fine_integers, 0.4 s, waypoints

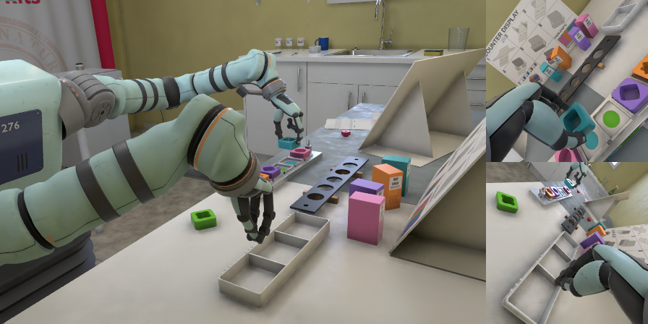R 598 114 87, 0 0 -100, 6 100 0, 0, tips 11 42 102, 18 38 104, 4 40 104. L 433 568 88, 0 0 -100, -99 11 0, 24, tips 13 -14 104, 13 -64 105, 5 -38 53. Base. Camera 873 -328 384, -51 79 -33, 85 53 -5
59829,11396,8728,981,31382,45,0,1138,4153,10200,1766,3758,10380,366,4001,10411,43258,56840,8834,20894,-23445,85,2441,1257,-1387,10426,1262,-6414,10511,540,-3762,5320,0,0,0

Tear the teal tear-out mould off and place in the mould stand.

59836,11368,8708,982,31388,44,14,1586,6187,9016,1569,2377,9529,422,3249,10004,42824,58763,8232,21638,-22792,-80,940,1448,-3568,9916,1494,-4260,9998,541,-3718,5345,0,-18,1
